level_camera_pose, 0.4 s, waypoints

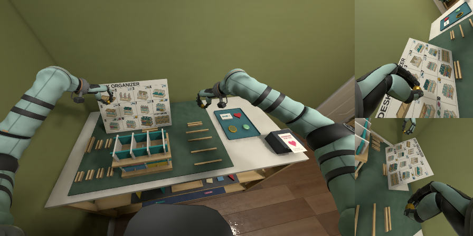R 121 379 443, 0 99 13, -77 -8 63, 11, tips 13 25 104, 18 49 105, 3 49 105. L -338 363 457, -1 99 12, -58 10 -81, 10, tips 13 -27 104, 17 -49 105, 3 -52 105. Base. Camera 1430, 0 73 69, 100 0 0
R530595361500599513423492563011t500500500i500500500m500500500 L415591364499599512442510419010t500500500i500500500m500500500 B500500500

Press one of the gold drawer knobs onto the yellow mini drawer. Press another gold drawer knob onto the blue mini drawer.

R532596355500599516421490561000t502514496i499491496m501496498 L433591361501599516430512429000t500487496i500507497m501507497
